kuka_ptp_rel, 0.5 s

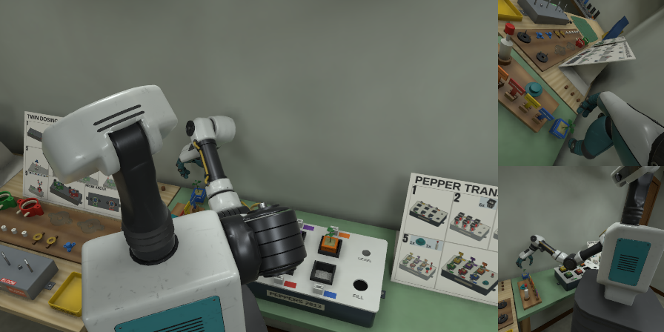R joints 44 -2 74 25 -89 -56, 628 -144 129, 15 -8 -99, 51 86 0, 50, tips 15 14 124, 24 80 126, 7 79 125, -10 40 66, -21 39 60. Torso joints 424. Base. Camera -439 -34 997, 75 -20 -63, -30 -95 -6

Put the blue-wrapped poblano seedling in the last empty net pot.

PTP_REL {A1 1.50, A2 -0.38, A3 -5.74, A4 -0.30, A5 3.52, A6 -2.04}
GRIP(50.3)
